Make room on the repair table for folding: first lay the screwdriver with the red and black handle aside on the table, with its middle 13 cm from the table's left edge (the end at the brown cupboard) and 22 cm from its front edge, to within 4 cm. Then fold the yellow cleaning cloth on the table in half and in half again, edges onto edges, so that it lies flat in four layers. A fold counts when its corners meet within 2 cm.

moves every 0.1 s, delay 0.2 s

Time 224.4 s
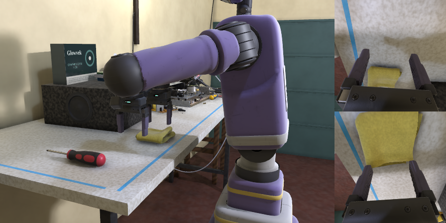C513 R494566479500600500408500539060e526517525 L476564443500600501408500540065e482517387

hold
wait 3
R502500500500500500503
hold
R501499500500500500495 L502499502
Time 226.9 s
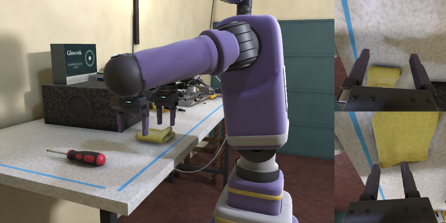C513 R501567476500600500408500539031e527518525 L476564443500600501408500540065e482517387

R505507500500500500496 L501499500
R503508501500500500496
R503507501500500500496
R503506501500500500496
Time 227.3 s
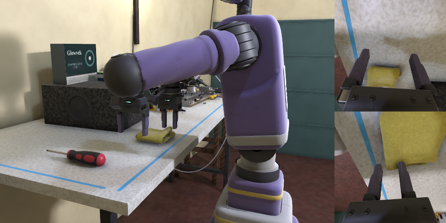C513 R503570476500600500408500539023e528520525 L476564443500600501408500540065e481517387

R502506500500500500496
R502505500500500500496
R502503501500500501496
R502502501500500501496
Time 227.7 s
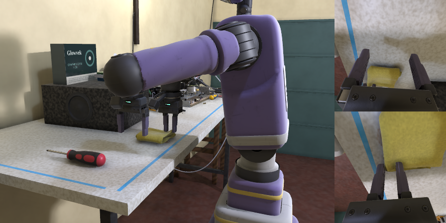C513 R503573476500600500408500539015e529522525 L476564443500600501408500540065e481517387

R502502500500500500496
R501501500500500500497
hold
R501500500500500500497
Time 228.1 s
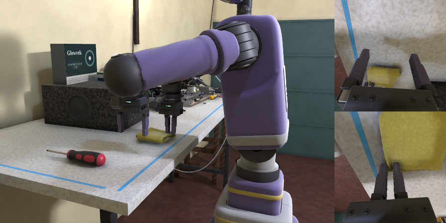C513 R504574476500600500408500539006e529522526 L476564443500600501408500540065e481517387

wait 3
R501500501
R501500501500500500509
hold
hold
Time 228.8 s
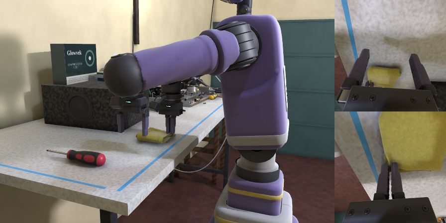C513 R503574477500600500408500539004e529522526 L476564443500600501408500540065e481517387

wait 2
R502501501
R502504501
R501505500
R501504500
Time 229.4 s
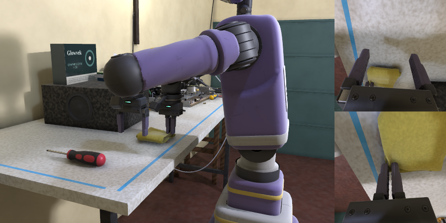C513 R504574477500600500408500539004e530523526 L476564443500600501408500540065e481517387

R501504500
R501505500
R501505500
R501505500
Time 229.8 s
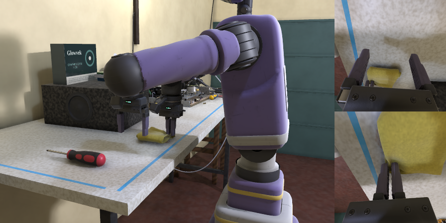C513 R504575477499600500408499539004e530523526 L477564443500600501408500540065e481517387

R501506500
hold
R501506500
hold
hold
R501507500
hold
R501506500
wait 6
R501501500
R501502500
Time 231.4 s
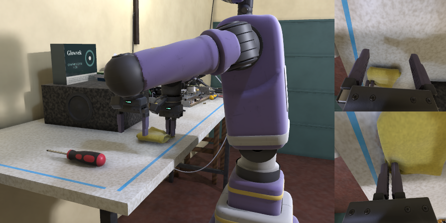C513 R504575477499600500408499539004e530523526 L477564443500600501408500540065e481517387

R501502500
R501499500
R501496499
R502492499500500500514
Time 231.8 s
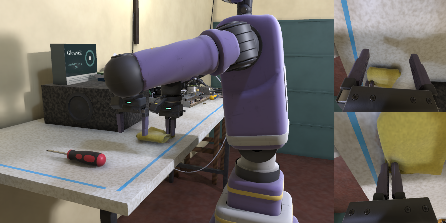C513 R504575477500600500408500539004e530523526 L476564443500600501408500540065e481517387

R501489500500500500503
R501488501500500500509
R500489501
R498490501500500500524
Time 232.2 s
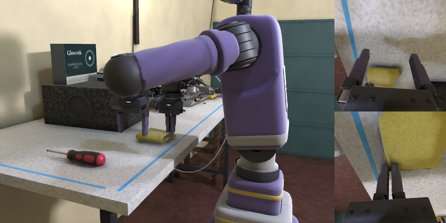C513 R503571477500600500408500539005e529521526 L476564443500600501408500540065e481517387

R496491501
R494492502500500500514
R492494504
R492497505500500500508
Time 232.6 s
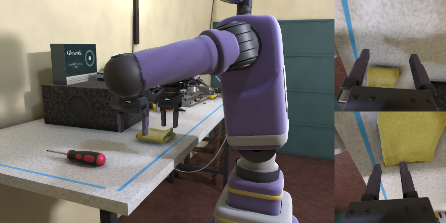C513 R502567477500600500408500539036e528519526 L476564443500600501408500540065e481517387

R493498504
R494498503500500500505
R495498503
R496499502
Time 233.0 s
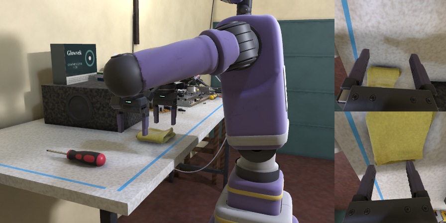C513 R498566479500600500408500539054e528518526 L476564443500600501408500540065e481517387

hold
hold
hold
R502496503500500500504 L500496498
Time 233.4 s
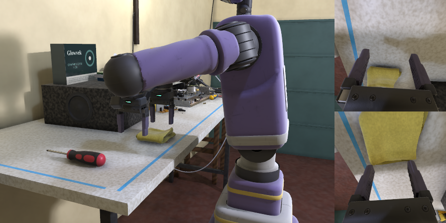C513 R496566480500600500408500539054e528518526 L476564443500600501408500540065e482517387

R502492506 L499492496
R503490508 L498488494
R505489510500500500503 L496485492500499501503
R506486514 L495483490
